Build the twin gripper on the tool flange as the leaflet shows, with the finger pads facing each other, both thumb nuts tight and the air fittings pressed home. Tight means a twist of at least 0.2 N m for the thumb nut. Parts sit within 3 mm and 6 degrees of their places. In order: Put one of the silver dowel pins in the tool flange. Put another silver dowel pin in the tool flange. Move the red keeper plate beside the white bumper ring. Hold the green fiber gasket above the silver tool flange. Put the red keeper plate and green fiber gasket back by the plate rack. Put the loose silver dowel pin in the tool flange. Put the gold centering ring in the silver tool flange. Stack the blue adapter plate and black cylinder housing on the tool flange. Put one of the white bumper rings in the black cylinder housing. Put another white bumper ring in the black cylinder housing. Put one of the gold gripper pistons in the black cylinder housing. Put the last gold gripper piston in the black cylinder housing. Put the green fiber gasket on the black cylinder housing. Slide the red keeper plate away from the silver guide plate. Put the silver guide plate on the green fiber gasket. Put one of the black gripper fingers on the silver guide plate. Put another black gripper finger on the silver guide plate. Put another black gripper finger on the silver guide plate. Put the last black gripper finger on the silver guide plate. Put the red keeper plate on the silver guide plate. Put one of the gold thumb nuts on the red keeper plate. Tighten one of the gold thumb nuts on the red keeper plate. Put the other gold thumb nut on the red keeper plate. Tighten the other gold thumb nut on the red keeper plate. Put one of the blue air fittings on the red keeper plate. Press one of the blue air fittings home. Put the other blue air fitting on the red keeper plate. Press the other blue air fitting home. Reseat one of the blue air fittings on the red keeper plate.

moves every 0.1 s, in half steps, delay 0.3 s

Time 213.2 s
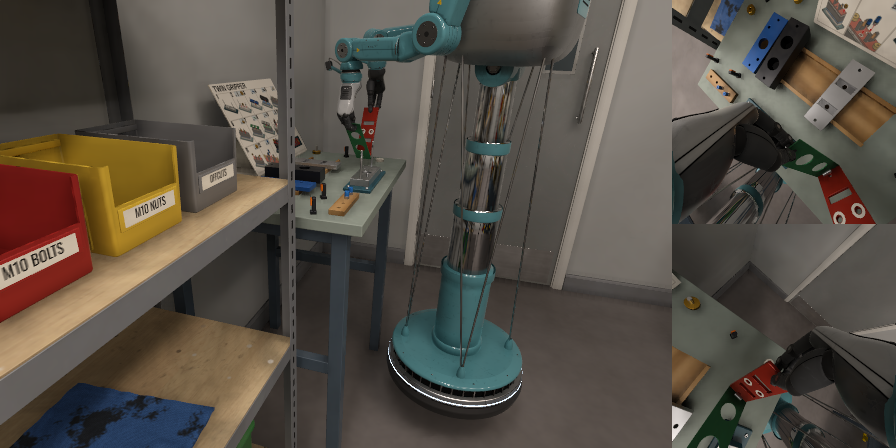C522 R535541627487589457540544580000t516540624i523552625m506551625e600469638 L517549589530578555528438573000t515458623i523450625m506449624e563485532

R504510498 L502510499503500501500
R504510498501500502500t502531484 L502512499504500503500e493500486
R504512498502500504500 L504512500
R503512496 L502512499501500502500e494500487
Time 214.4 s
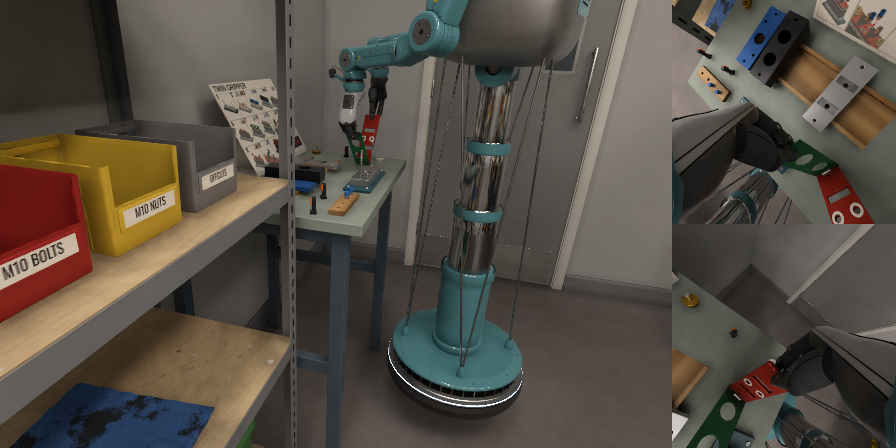C522 R536547627484590459539544581000t516540624i523552625m506551625e602471637 L518555588527578557530437572000t515458623i523450625m506449624e559486525

hold
hold
R500502500 Le492498493
R501504502 L500502500
R502504504 Le489496492
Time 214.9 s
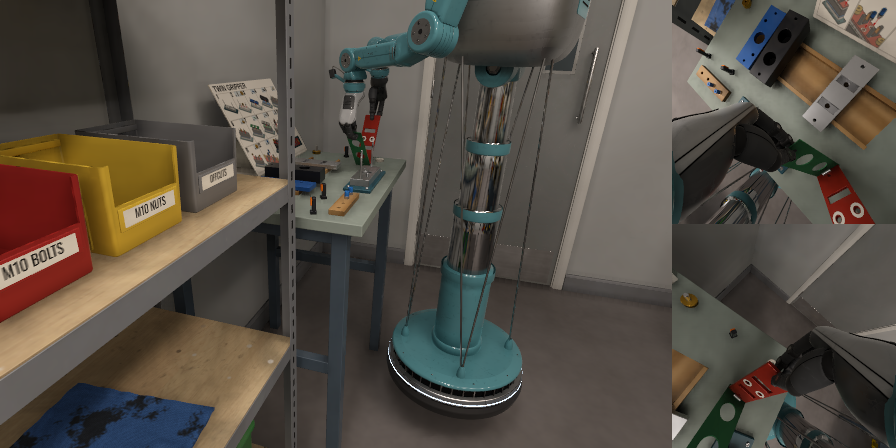C522 R536548627484590459539544581000t516540624i523552625m506551625e602471637 L518555588527578557530437572000t515458623i523450625m506449624e559486525

R503504505
R503504505 L499500498e489496490
R503504505
R504502503 L499502498e487498491
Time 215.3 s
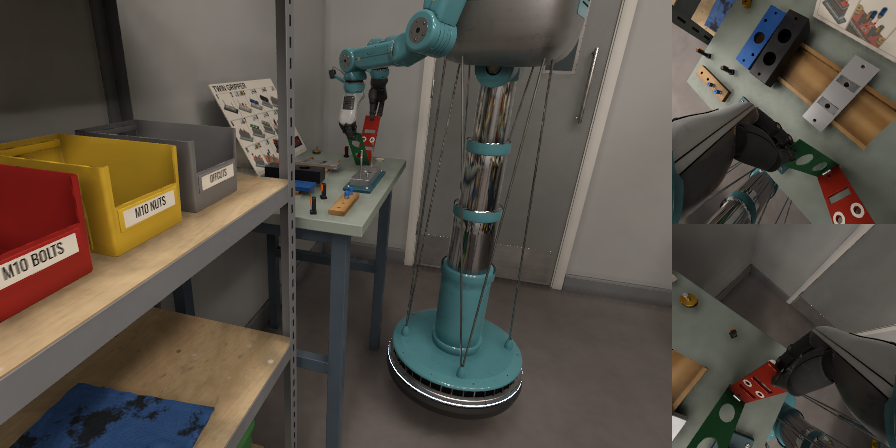C522 R536548627484590459539544581000t516540624i523552625m506551625e603471637 L518556588527578557530437572000t515458623i523450625m506449624e557485524

R504502503
R502504504 Le488496493
R502504504 L500500500
R502504504 Le488496493
